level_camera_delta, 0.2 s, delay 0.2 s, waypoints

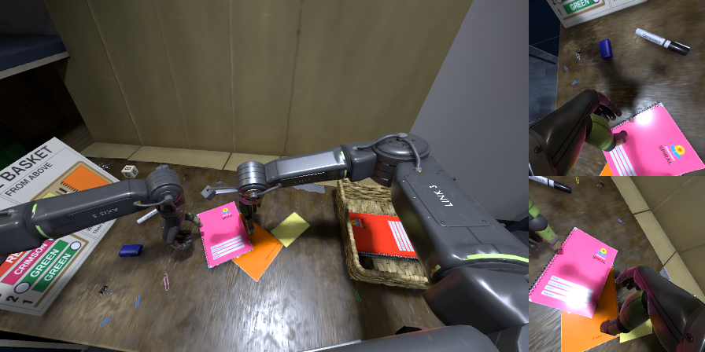R -48 524 310, 8 94 -34, -22 35 91, 80, tips 15 -1 124, 21 94 126, 4 94 126, -12 95 122, -27 96 107. L -221 539 288, 44 87 23, 77 -50 41, 29, tips 15 -25 124, 21 -69 126, 4 -69 126, -12 -70 122, -28 -72 109. Base. Head -8 46. Camera 1355, 0 72 69, 100 0 0

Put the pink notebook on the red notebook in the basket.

R500523501500500500500t500500500i500500500m500500500r500500499l500500500 L502522502501499500501t500500500i500500500m500501500r500500500l500500500 B501500500 E501500
